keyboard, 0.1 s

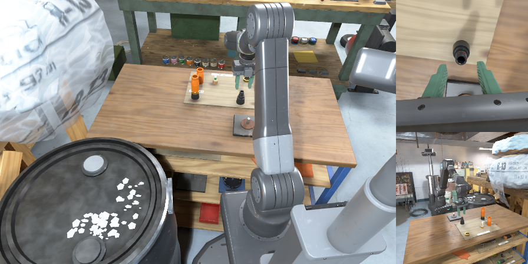R 201 767 979, 0 100 -1, 99 0 10, 46. Base. Camera 1725, 0 74 67, 100 0 0

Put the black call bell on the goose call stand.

> r1
